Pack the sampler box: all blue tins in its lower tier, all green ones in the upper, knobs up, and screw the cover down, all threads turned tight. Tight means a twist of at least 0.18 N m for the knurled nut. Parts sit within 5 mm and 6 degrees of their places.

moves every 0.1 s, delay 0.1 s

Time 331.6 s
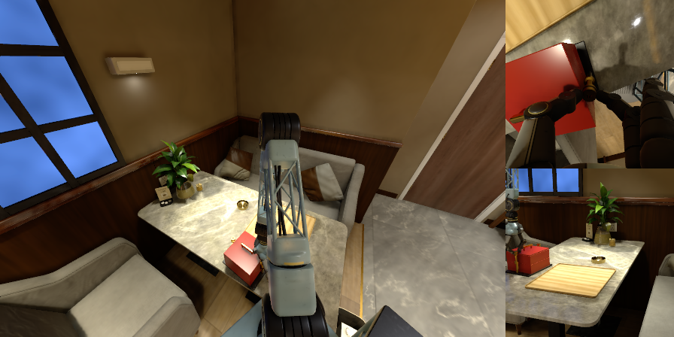C533 R518729377499600500545501411021t500476675i530603673m500520678r470595676e523544375

R499500499500533500500t500502499i500501499m500496499r500501500
Rt500499500i500499500m500501500
R500500500500501500500i500499501
Ri500496503m500501500
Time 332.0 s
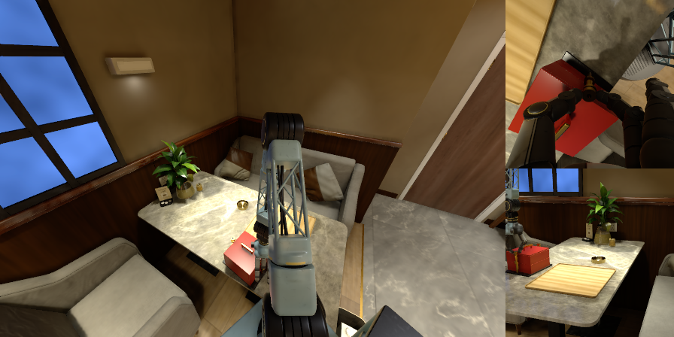C533 R517729377500600501496501400023t500475676i530604673m500521678r470595676e524544375

Rt500499500m500501500
Rt500497500i500502499m500504500r500504498
Rt500495500i500505497m500505500
hold
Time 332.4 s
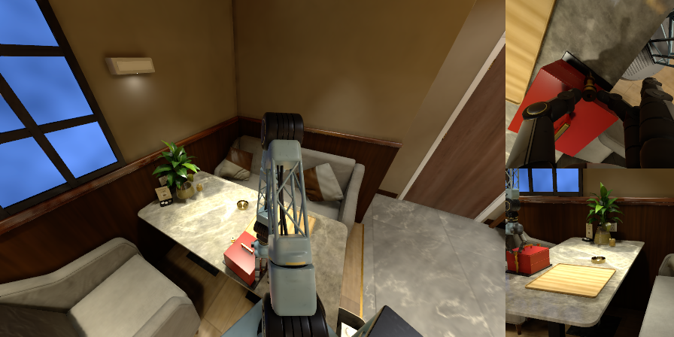C533 R517729377500600500497500400026t500473676i530600675m500523678r470596676e524544375

Rt500498500i500512492r500513493
Ri500512492r500519488
Rt500501500i500508494r500519488
Ri500510492r500513491
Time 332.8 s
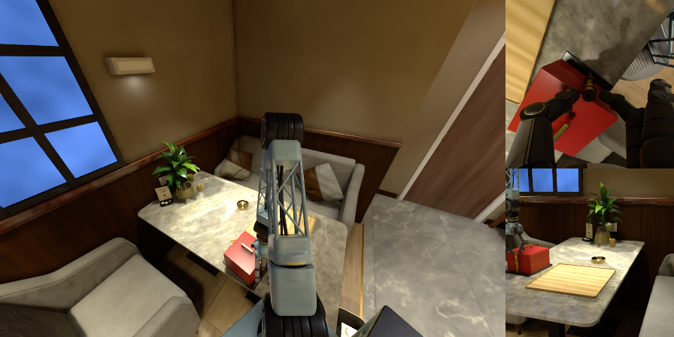C533 R517729377500600500497500400034t500470676i530612668m500527678r470609669e525544375

Ri500509492r500509493
Ri500508493
R500499500500499500500r500503497
R500499500500497500500
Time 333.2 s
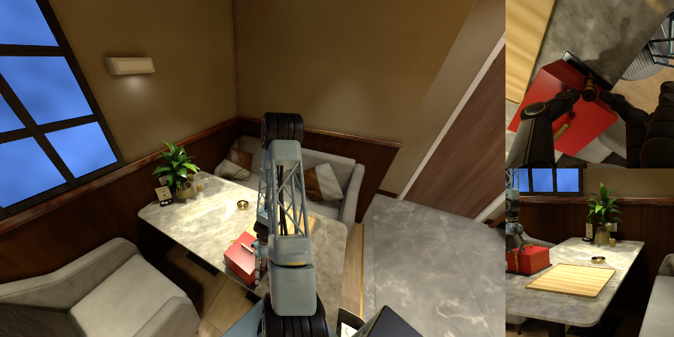C533 R517729377500600500497500400033t500471676i530622659m500527678r470623658e525544375

R500500500500492500500
R500500500500479500500i500501499
R500500500500464500500
R500499500500453500500
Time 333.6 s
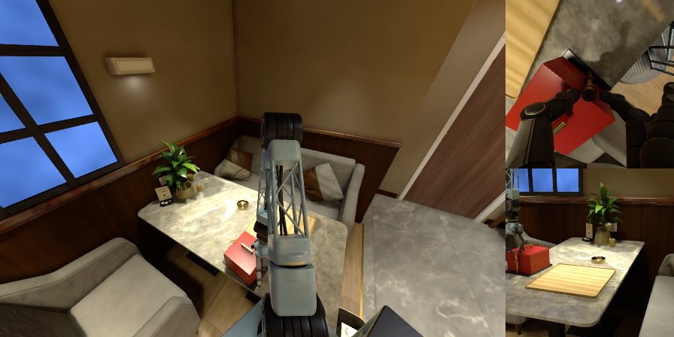C533 R517729377500600500511500401033t500471676i530624657m500527678r470624657e524544375

R500500500500447500500
R500500501500444500500
R500500500500444500500
R500499500501444500500
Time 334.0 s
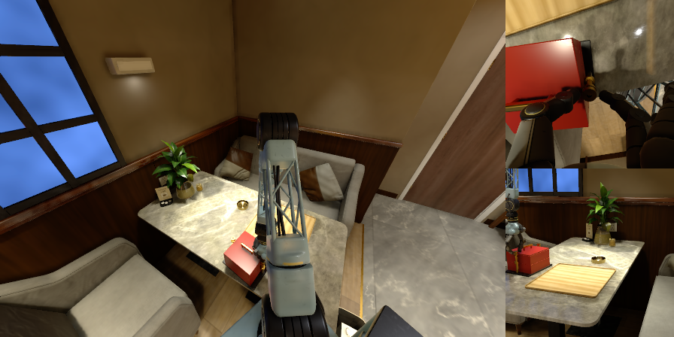C533 R518729377499600500575500434033t500471676i530625657m500527678r470624657e520544374

R501499500501444500500
R500500500500444500500e489500499
R500500501500445500500
R500500500500441499500
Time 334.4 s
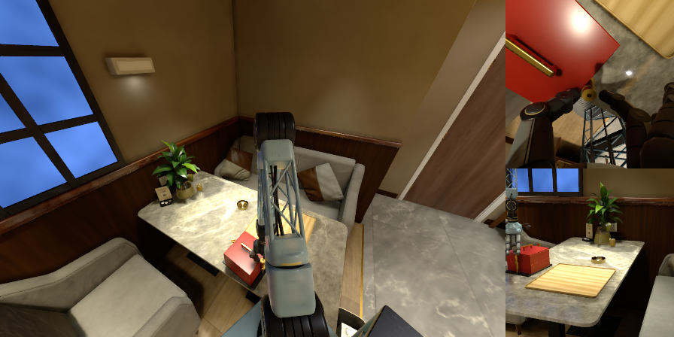C533 R517729378499600500600501507033t500471676i530625657m500527678r470624657e518544374

R500500500500441499500
R499500500500445500500
R499500501500445500500t500501500m500498500
R500500500500445500500t500505500m500495500
